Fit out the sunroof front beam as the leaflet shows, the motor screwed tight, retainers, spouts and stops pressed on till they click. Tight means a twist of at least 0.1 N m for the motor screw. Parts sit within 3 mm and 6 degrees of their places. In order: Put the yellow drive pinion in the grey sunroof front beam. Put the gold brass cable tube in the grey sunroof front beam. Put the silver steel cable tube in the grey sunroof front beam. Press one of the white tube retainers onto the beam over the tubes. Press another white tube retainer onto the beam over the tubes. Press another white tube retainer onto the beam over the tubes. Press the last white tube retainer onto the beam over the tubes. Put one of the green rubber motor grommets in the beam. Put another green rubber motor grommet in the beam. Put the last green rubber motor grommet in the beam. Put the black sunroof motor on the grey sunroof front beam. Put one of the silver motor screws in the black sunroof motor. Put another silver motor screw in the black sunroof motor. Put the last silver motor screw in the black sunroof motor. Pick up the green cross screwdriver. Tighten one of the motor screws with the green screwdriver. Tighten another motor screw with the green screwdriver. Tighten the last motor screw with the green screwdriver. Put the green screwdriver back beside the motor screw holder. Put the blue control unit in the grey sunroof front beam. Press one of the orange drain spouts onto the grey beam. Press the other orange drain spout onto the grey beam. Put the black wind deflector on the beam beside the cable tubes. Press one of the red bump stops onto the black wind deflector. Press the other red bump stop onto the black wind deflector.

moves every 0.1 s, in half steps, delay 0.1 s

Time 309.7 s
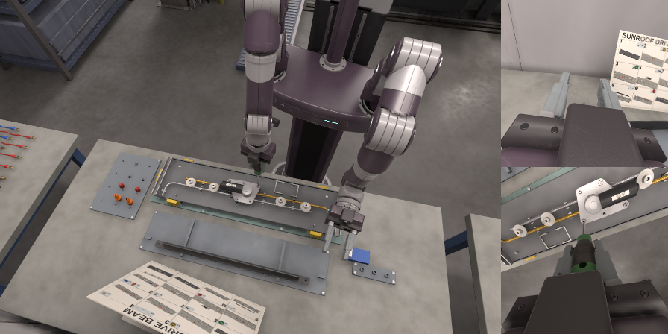C560 R501703366500600500405500531031e504582396 L552698293463507407407500537045e572626344

R500498503501400498500
R502498501500400500500
R502498501500398500500
R502498504500398500500
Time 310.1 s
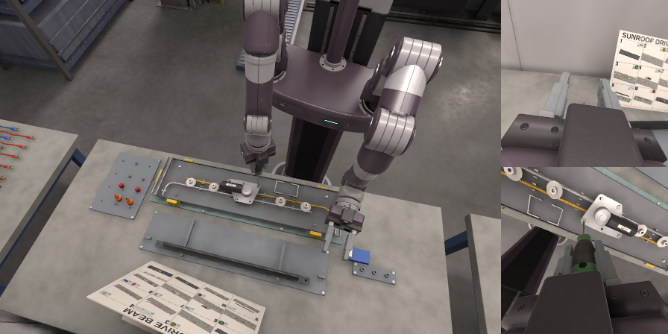C560 R501703366500600500411500455031e504583396 L551698293463507407407500537045e572626344

R500498503500398500500
R502498501500398500500
R502498501500398500500
R502498504500398500500
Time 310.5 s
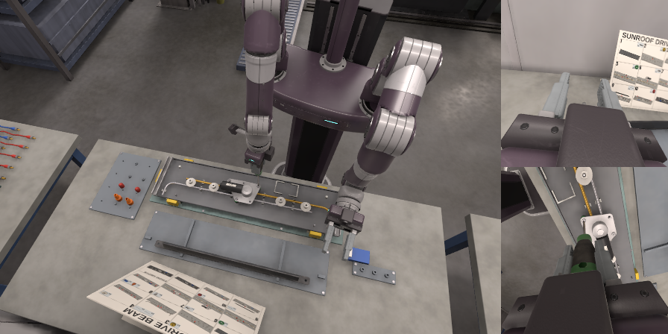C560 R501703366500600500468500405031e505583396 L552698293463507407407500537045e572626344

R502498504498398499500
R500498503498398499500
R499498504500398500500
R499498504500398500500
